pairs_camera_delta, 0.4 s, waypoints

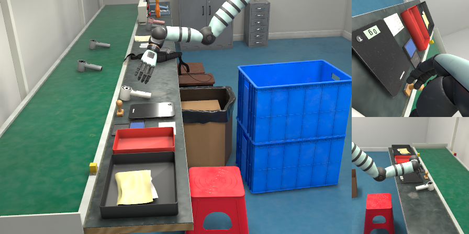R -156 -198 2021, -42 83 36, 3 41 -91, 65, tips 14 7 124, 24 87 125, 5 87 126, -14 88 122, -36 87 110. Base. Camera 792, -4 -91 -42

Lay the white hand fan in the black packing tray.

position x=+0 y=+0 z=-1 grip=-1 thumb thumb_x=+0 thumb_y=+0 thumb_z=+0 index index_x=+0 index_y=+0 index_z=+0 middle middle_x=+0 middle_y=+0 middle_z=+0 ring ring_x=+0 ring_y=+0 ring_z=+0 little little_x=+0 little_y=+0 little_z=+0 | base forward=-1 left=-38 turn_left=+0.0
